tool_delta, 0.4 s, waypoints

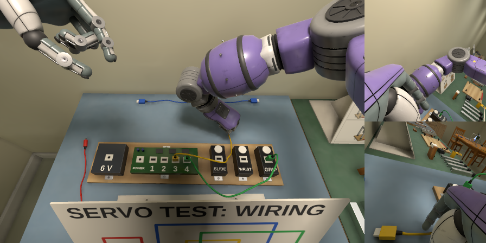R 147 494 288, 14 98 16, 87 -4 -49, 15, tips 15 26 124, 15 68 126, 6 44 74, -10 40 66. L -113 142 179, 63 57 -53, -64 0 -77, 11, tips 15 -28 125, 16 -65 126, 6 -44 74, -10 -40 66. Base. Head 0 59. Camera 1340, 0 86 52, 100 0 0

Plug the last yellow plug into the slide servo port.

R519502434504511494499t500500500i500499500m500500500r500500499 L500500500500500500499t500500500i500501499m500500500r500500500 B500500500
